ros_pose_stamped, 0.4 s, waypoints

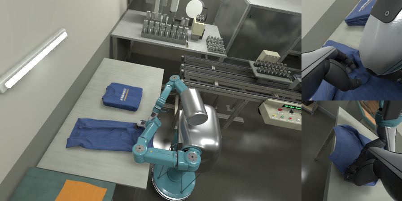R 348 -157 29, 0 0 -100, 49 87 0, 0, tips 15 38 125, 21 51 126, 3 47 124. L 429 -86 34, 4 -1 -100, -97 25 -4, 29, tips 15 -25 124, 22 -69 126, 4 -68 125. Base. Camera 378 682 1219, 1 -69 -73, -98 -15 13
right_pose: {position: {x: 0.3480, y: -0.1568, z: 0.0286}, orientation: {x: 0.252, y: 0.968, z: 0.002, w: 0.001}}
right_gripper: {position: 0.0000}
right_thumb: {thumb_x: 0.0148, thumb_y: 0.0380, thumb_z: 0.1248}
right_index: {index_x: 0.0214, index_y: 0.0509, index_z: 0.1258}
right_middle: {middle_x: 0.0026, middle_y: 0.0470, middle_z: 0.1243}
left_pose: {position: {x: 0.4290, y: -0.0858, z: 0.0344}, orientation: {x: -0.613, y: 0.790, z: -0.017, w: 0.011}}
left_gripper: {position: 0.0289}
left_thumb: {thumb_x: 0.0148, thumb_y: -0.0246, thumb_z: 0.1243}
left_index: {index_x: 0.0215, index_y: -0.0688, index_z: 0.1255}
left_middle: {middle_x: 0.0038, middle_y: -0.0681, middle_z: 0.1254}
base: {forward: 0.0000, left: 0.0000, turn_left: 0.000}

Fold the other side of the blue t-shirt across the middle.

right_pose: {position: {x: 0.3482, y: -0.1563, z: 0.0283}, orientation: {x: 0.252, y: 0.968, z: 0.002, w: 0.001}}
right_gripper: {position: 0.0002}
right_thumb: {thumb_x: 0.0188, thumb_y: 0.0682, thumb_z: 0.1104}
right_index: {index_x: 0.0188, index_y: 0.0302, index_z: 0.1158}
right_middle: {middle_x: 0.0047, middle_y: 0.0398, middle_z: 0.1201}
left_pose: {position: {x: 0.4290, y: -0.0858, z: 0.0224}, orientation: {x: -0.613, y: 0.790, z: -0.018, w: 0.011}}
left_gripper: {position: 0.0280}
left_thumb: {thumb_x: 0.0147, thumb_y: -0.0253, thumb_z: 0.1248}
left_index: {index_x: 0.0215, index_y: -0.0681, index_z: 0.1256}
left_middle: {middle_x: 0.0038, middle_y: -0.0683, middle_z: 0.1255}
base: {forward: 0.0004, left: 0.0000, turn_left: 0.000}
